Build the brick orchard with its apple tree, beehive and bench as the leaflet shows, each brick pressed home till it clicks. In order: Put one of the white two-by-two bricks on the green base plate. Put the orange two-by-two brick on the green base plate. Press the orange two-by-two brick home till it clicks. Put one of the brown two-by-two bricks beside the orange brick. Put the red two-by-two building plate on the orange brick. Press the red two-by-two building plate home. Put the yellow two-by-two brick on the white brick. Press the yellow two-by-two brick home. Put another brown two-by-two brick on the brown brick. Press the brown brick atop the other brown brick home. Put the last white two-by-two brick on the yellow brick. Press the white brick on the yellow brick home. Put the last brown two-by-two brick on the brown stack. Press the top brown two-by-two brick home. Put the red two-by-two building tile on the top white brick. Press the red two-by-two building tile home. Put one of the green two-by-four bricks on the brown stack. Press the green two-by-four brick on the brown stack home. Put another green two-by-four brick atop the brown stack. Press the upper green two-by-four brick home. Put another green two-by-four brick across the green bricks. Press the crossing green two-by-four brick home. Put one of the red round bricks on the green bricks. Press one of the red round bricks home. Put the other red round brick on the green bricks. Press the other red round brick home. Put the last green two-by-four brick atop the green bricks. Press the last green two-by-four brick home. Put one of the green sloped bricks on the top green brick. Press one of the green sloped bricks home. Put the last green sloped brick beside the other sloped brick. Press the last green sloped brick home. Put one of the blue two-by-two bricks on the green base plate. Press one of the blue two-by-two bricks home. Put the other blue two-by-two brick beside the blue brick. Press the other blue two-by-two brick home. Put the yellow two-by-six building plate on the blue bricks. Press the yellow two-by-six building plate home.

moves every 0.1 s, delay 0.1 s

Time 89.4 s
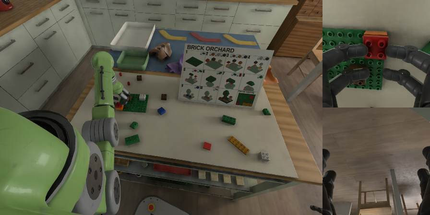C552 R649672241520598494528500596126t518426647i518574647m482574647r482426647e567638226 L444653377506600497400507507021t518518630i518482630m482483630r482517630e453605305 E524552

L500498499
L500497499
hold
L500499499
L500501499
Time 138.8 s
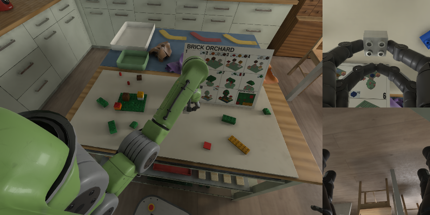C552 R649671241520598495528500596126t518426647i518574647m482574647r482426647e566636226 L527636361505598520401502514027t518520647i518477647m482493643r482507643e483607292 E524552

L442496533500498500500
L443496533
L443497533501498500500
Re500499500 L443498533e483501522
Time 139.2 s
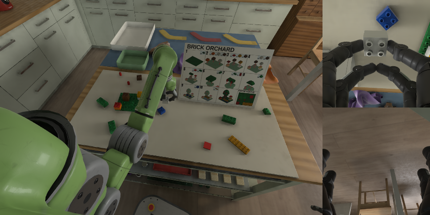C552 R649671241520598495528500596126t518426647i518574647m482574647r482426647e566636226 L500634377504598520401502512027t518520647i518477647m482493643r482507643e473606300 E524552

Re500498500 L444499532501498501500e483501524
L446502531501498501500
L454507526
L465512519501499500500
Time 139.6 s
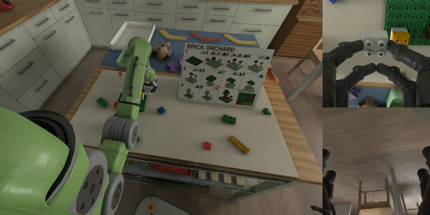C552 R649671241520598495528500596126t518426647i518574647m482574647r482426647e566635226 L477635390504598520400502509027t518520647i518477647m482493643r482507643e465606309 E524552

L481513510
L492511504
hold
hold
